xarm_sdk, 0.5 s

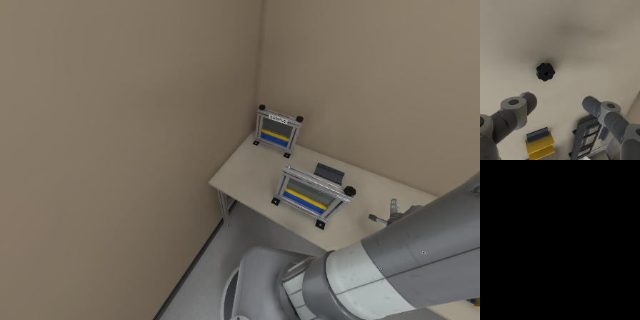R 332 -406 135, 26 -40 -88, 85 -33 41, 57, tips 0 -41 175, 30 125 157, 0 39 178, -30 124 157. Base. Camera 16 171 821, 64 12 -76, 19 -98 0
arm.set_servo_cartesian([332.2, -406.0, 134.5, 154.9, 14.7, 61.8])
arm.set_gripper_position(319)
arm.move_thumb(0.0, -41.4, 175.4)
arm.move_index(30.3, 124.6, 157.1)
arm.move_middle(0.0, 39.1, 177.9)
arm.move_ring(-30.3, 124.1, 157.2)
base.move(0.0, 0.0, 0.0)

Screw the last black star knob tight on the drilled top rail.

arm.set_servo_cartesian([326.2, -414.3, 106.5, 154.4, 16.2, 63.6])
arm.set_gripper_position(322)
arm.move_thumb(0.0, -42.2, 175.6)
arm.move_index(30.3, 124.7, 156.9)
arm.move_middle(0.0, 39.6, 178.0)
arm.move_ring(-30.3, 124.4, 157.0)
